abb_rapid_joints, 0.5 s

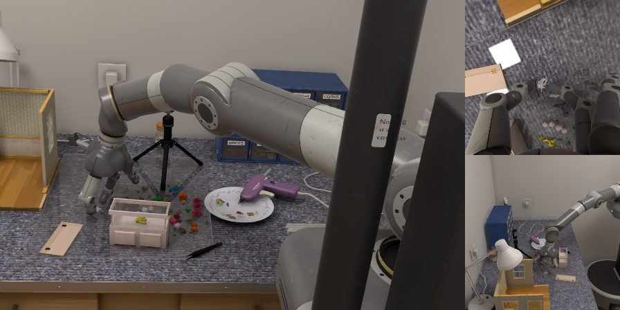R joints -41 83 -15 33 7 62 38, 710 503 28, 13 19 -97, 90 -44 4, 30, tips 0 -28 176, 30 119 162, 0 25 178, -30 124 157. Torso joints 781. Camera -558 349 767, 90 -12 -43, -9 -99 8
MoveAbsJ [-40.6,83.3,-15.1,33.0,6.6,61.6,37.7], vmax, fine, tool0;
g_MoveTo 29.6;
Set_thumb [0.0,-27.9,175.7];
Set_index [30.3,118.7,162.2];
Set_middle [0.0,25.0,178.3];
Set_ring [-30.3,124.4,157.0];
Set_torso [780.7];

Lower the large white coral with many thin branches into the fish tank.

MoveAbsJ [-40.7,83.4,-15.2,32.9,6.5,61.6,37.7], vmax, fine, tool0;
g_MoveTo 12.0;
Set_thumb [0.0,-19.9,175.7];
Set_index [30.3,124.2,156.6];
Set_middle [0.0,14.5,178.1];
Set_ring [-30.3,124.2,157.6];
